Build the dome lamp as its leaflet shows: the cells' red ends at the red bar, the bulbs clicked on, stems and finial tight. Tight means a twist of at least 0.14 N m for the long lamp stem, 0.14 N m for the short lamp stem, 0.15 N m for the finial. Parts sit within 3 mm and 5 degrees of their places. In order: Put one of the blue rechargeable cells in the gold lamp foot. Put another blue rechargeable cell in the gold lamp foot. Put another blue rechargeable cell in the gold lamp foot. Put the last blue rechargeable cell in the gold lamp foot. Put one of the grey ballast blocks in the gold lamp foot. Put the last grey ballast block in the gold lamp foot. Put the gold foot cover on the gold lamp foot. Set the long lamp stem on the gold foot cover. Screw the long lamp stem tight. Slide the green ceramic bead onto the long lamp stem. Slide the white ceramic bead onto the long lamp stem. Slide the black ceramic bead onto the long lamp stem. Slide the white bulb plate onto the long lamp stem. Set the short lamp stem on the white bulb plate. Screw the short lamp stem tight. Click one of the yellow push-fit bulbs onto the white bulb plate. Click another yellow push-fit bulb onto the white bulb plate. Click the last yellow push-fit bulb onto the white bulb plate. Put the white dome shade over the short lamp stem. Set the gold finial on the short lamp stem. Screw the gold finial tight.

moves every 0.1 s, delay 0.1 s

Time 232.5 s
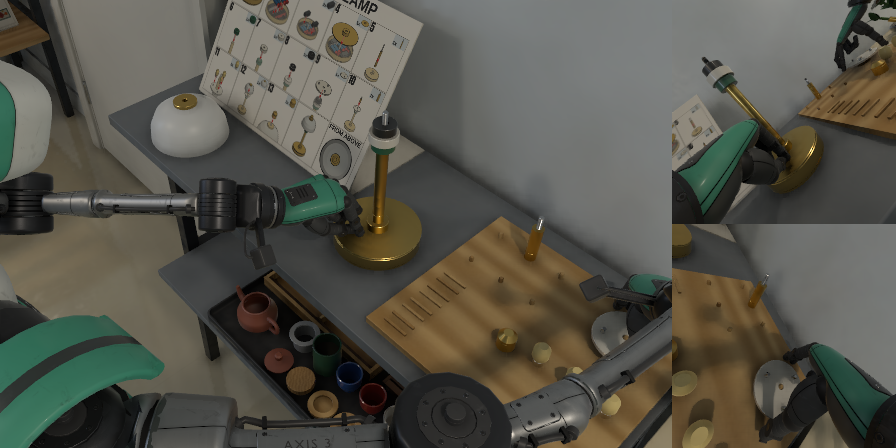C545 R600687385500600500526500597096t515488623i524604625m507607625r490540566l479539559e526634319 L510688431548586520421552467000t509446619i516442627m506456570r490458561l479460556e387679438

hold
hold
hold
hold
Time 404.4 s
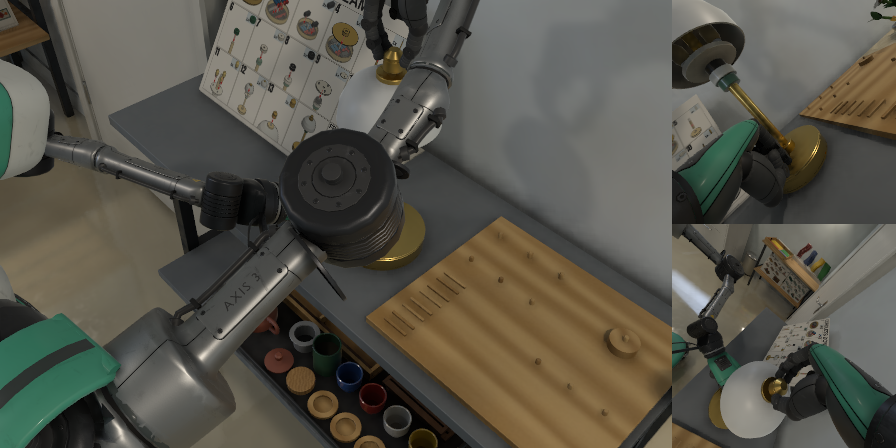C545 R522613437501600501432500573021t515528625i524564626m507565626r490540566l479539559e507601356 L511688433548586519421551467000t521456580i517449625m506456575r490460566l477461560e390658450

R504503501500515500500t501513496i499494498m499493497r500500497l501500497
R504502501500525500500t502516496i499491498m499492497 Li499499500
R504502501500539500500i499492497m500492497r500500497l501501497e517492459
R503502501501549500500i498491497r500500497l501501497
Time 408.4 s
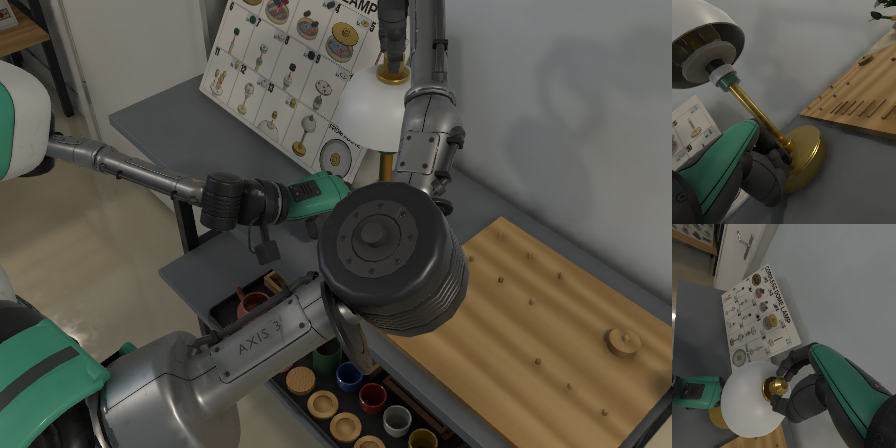C545 R522613437501600500484500599028t516527624i524569625m506569626r490542556l478542551e515600341 L511688433548586520421551467000t521456580i517449625m506456575r490460566l477461560e390658450

R504503504500464501500t499499500m500499499r500499506l500499503
R504502503499469500500r500499504l501498505
R503503503499475500500r500500503l500499503
R502503503499486500500r500500502l500500503
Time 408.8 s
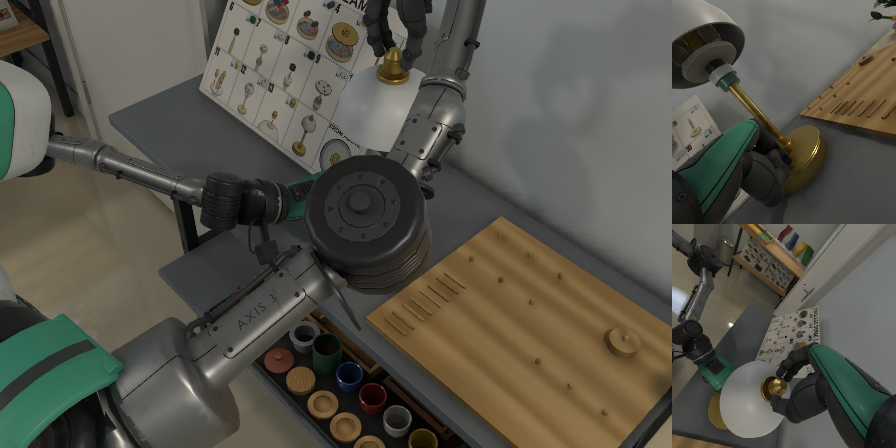C545 R522613437501600501436500577027t515526624i524568625m506568625r490540561l478540555e507601356 L511688433548586520421551467000t521456580i517449625m506456575r490460566l477461560e390658450

R503502502l500500502
Rr500500502 Li500501499
Rr500500502l501500501
Rl501500501
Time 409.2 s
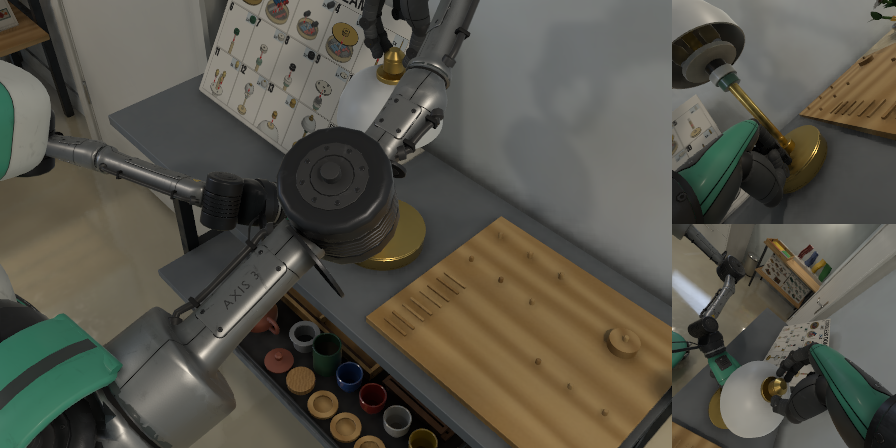C545 R522613437501600501430500571027t515526624i524568625m506568625r490540564l478540558e505601358 L511688433548586520421551467000t521456580i517449625m506456575r490460566l477461560e390658450

Rr500500502
Rl500499501
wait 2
Rt500501500i500499500m500499500
R503502502500501501500t500504500i500496500m500495500
R503502502500504501500
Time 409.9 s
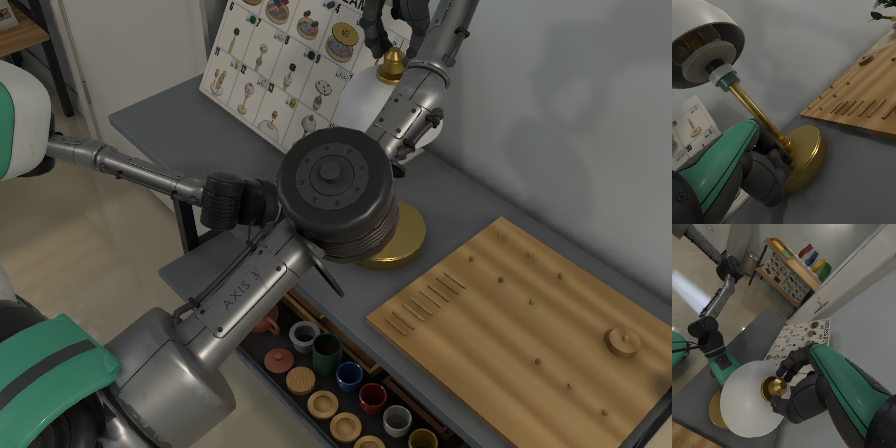C545 R522613437501600501430500572027t515526624i524568625m506567625r490540566l479539559e505601358 L511688433548586519421551467000t521456580i517449625m506456575r490460566l477461560e390658450

R503503502500507500500t500504500i500496500m500495500
R503503502500513500500t500499500i499495500m500501500e514497477
R503503501500521501500t500501500i499500500m500499500
R503502500500536501500t501507498i499498499m500496498
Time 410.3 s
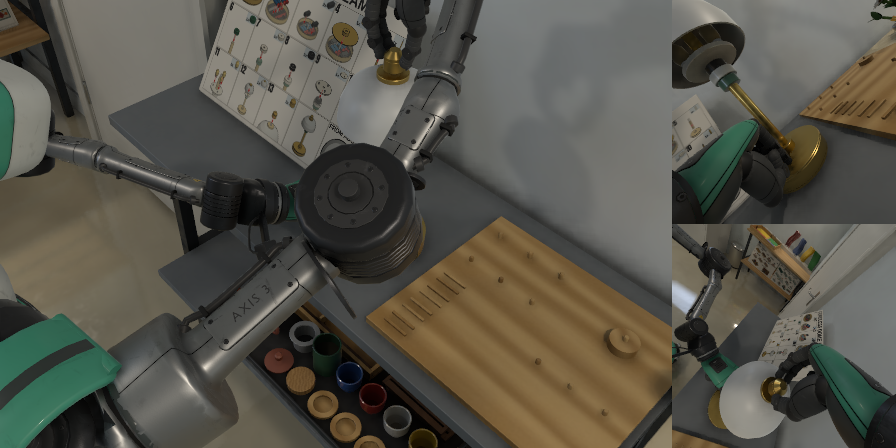C545 R522613437501600500446500584022t515528624i524564626m506565626r490540566l479539559e511600349 L511688433548586519421551467000t521456580i517449625m506456575r490460566l477461560e390658450

R503502501500549500500t501513496i499495498m500493497r500500497l501500498
R502502501501554500500t502516496i499492498m499491497
R502502501502555500500t502514496m499491497l501501497e496477476
R502501501501555500500r500500497l501500497
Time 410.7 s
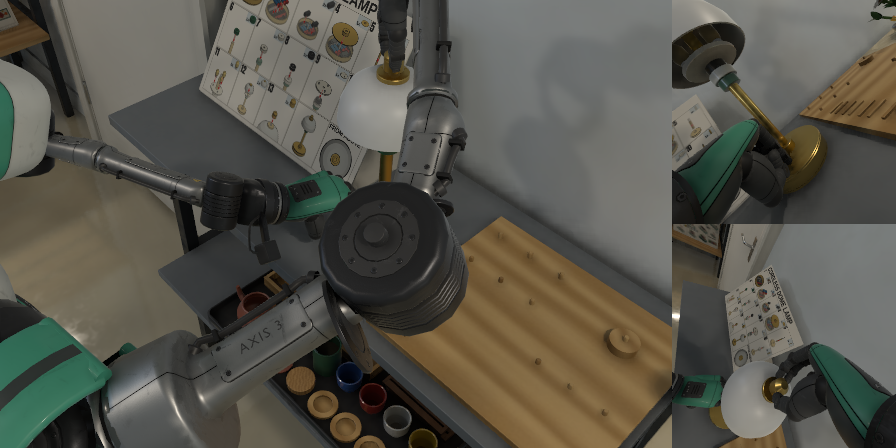C545 R521614437500600500520500598019t515531624i524564625m506565626r491540563l479539557e514594335 L511688433548586519421551467000t521456580i517449625m506456575r490460566l477461560e390658450

R502501502501555500500t502512496m500490496
R502501502501556499500r499500497l500500498e475474517
R502501502500556499500r499500497l500500498
R502501502500556499500
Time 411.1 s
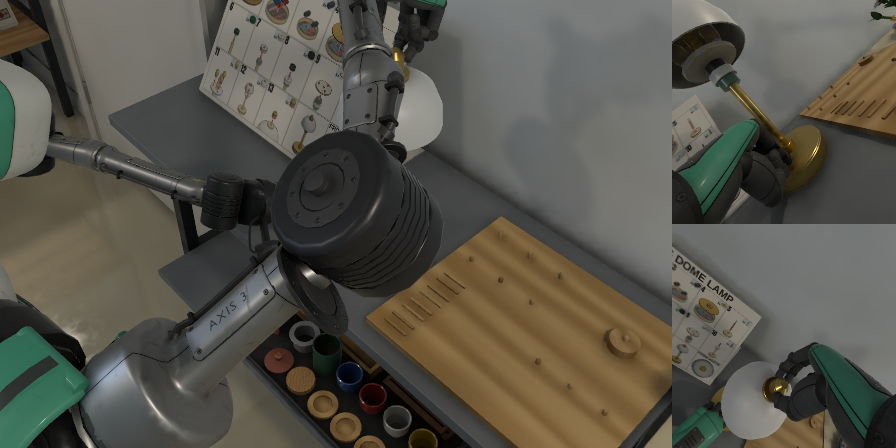C545 R521614437500600501580499560019t515531624i524565626m506565626r490540560l479539555e508586338 L511688433548586519421551467000t521456580i517450625m506456575r490460566l477461560e390658450

R502501502500555499500r500501497l500501498e464493545
R502500502500553499500
R501500503500550500500
R501500502500534500500t500513497m500492497r500501499l500501499
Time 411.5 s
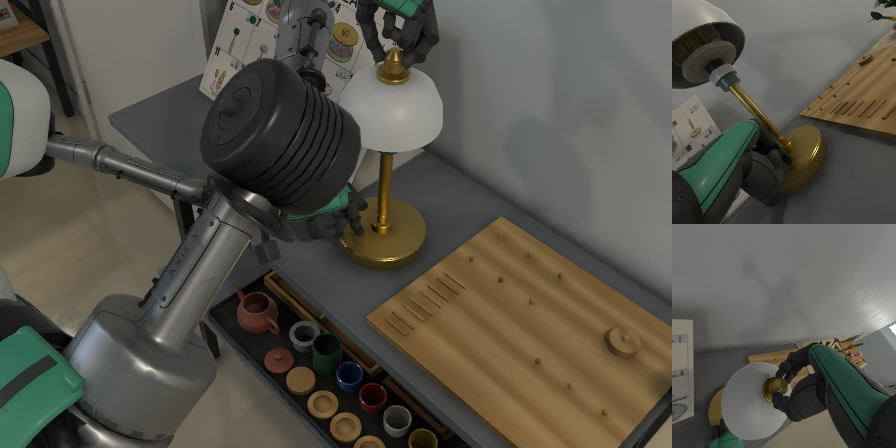C545 R521614438500600501597500475019t516531624i524564625m506564625r490541557l479540552e490586361 L511688433548586519421551467000t521456580i517449625m506456575r490460566l477461560e390658450

R500500501499514500500
hold
Rr500501499l500501499
R502501502500500500500 Li500500499
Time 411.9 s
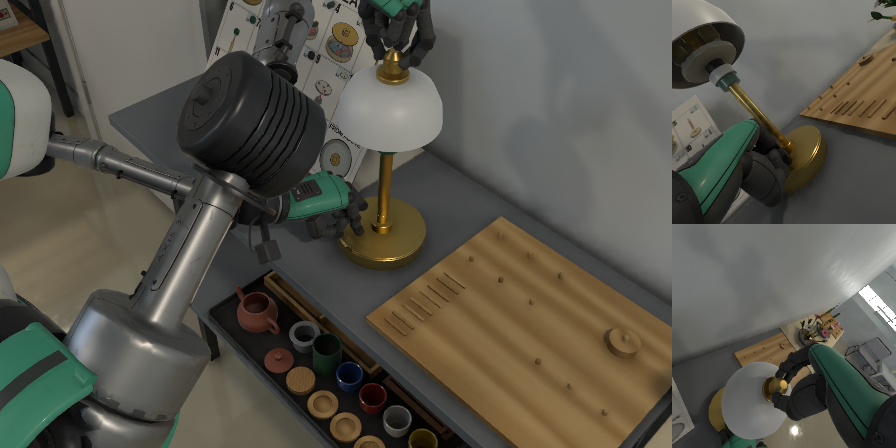C545 R521614438500600501593500463019t515531624i524564626m507565626r490542556l478542551e486588365 L511688433548586519421551467000t521456580i517450625m506456575r490460566l477461560e390658450

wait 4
R502502502
hold
R502501502 Li500500499
hold
R502501502500499500500t500508498i499495498m499495498
R501501501500497500500t500501500i500499500m500499500
R501501501499488500500t500499500i500501500m500501500
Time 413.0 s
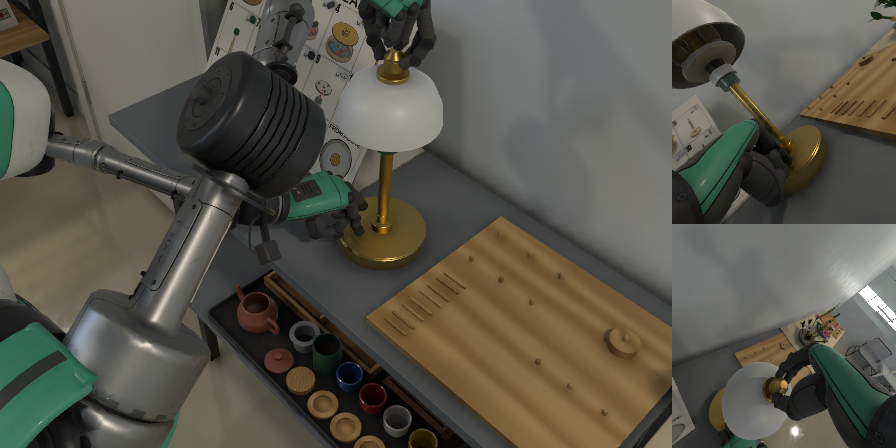C545 R521614438501600501593500464019t515531624i524564625m507565626r490542556l478542551e487588365 L511688433548586519421551467000t521456580i517449625m506456575r490460566l477461560e390658450

R502501501499470500500t500498500i500501500m500501500
R502501501499455501500t500498500i500501500m500502500e532486455
R503501500499450501500t500497500i500502500m500502500
R503502501499450501500
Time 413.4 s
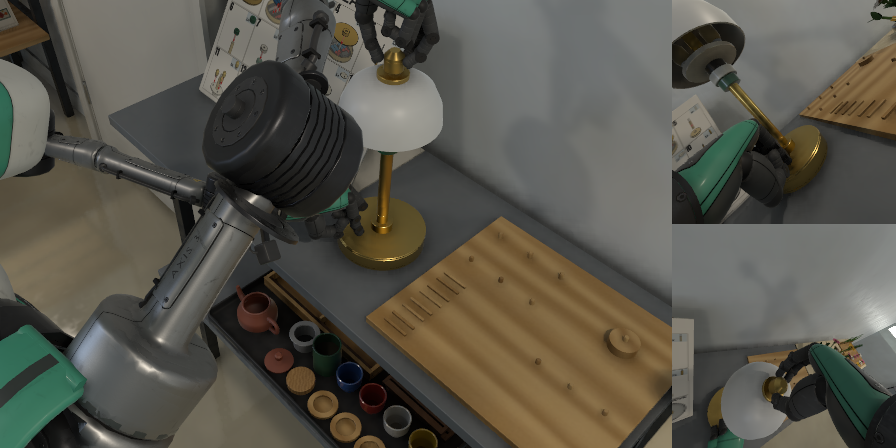C545 R521614437501600500599499513024t515529624i525567626m507567626r490542556l478542551e499583348 L511688433548586520421551467000t521456580i517449625m506456575r490460566l477461560e390658450

R503503502499449501500e530511463
R504503502499449501500
R504502502500450501500
R505502502500450501500m501500499e520522487
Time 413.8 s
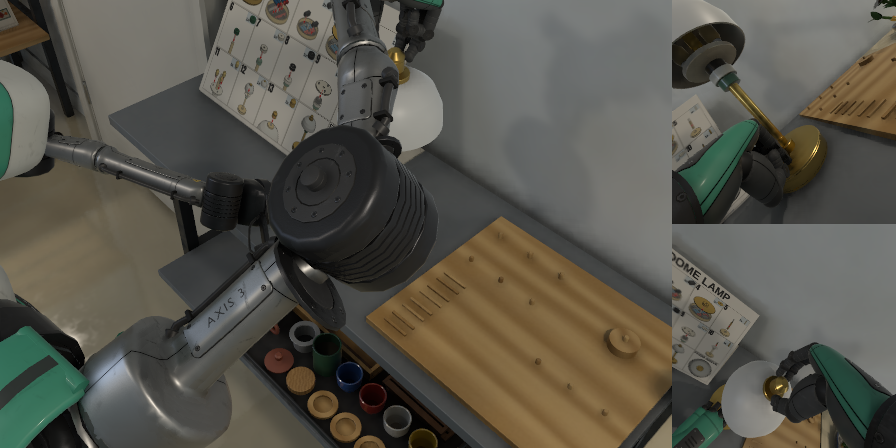C545 R521614437501600500562500578027t515527624i524569626m507569626r490542556l478542551e511590336 L511688433548586519421551467000t521456580i517449625m506456575r490460566l477461560e390658450

R505502502499449501500e514522498 Li500501499
R505502503499449501500e509522510
R505503503499450502500e503521522
R505503503500453502500m499499500r500500501e496515531 Li500501499
